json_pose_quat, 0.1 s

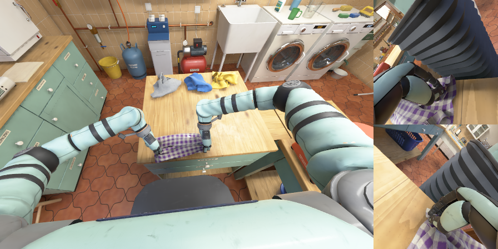R 323 -129 832, -4 0 -100, -100 6 4, 0, tips 11 38 101, 17 46 104, 3 49 105. L 315 114 854, -4 -3 -100, 73 68 -5, 0, tips 16 -42 101, 18 -49 106, 4 -35 100. Base. Head -6 54. Camera 96 -6 1426, 53 -6 -85, -10 -100 1
{"right": {"position": [0.323, -0.129, 0.832], "rotation": [0.014, 0.687, -0.726, -0.014], "gripper": 0.000, "thumb": [0.011, 0.038, 0.101], "index": [0.017, 0.046, 0.104], "middle": [0.003, 0.049, 0.105]}, "left": {"position": [0.315, 0.114, 0.854], "rotation": [0.011, -0.398, -0.917, 0.023], "gripper": 0.000, "thumb": [0.016, -0.042, 0.101], "index": [0.018, -0.049, 0.106], "middle": [0.004, -0.035, 0.100]}, "base": [0.000, 0.000, 0.000], "head": [-0.100, 0.949]}

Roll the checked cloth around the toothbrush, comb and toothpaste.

{"right": {"position": [0.323, -0.129, 0.829], "rotation": [0.014, 0.687, -0.726, -0.013], "thumb": [0.017, 0.064, 0.086], "index": [0.017, 0.027, 0.094], "middle": [0.004, 0.037, 0.099]}, "left": {"position": [0.316, 0.113, 0.854], "thumb": [0.018, -0.065, 0.085], "index": [0.016, -0.023, 0.092], "middle": [0.004, -0.036, 0.100]}}
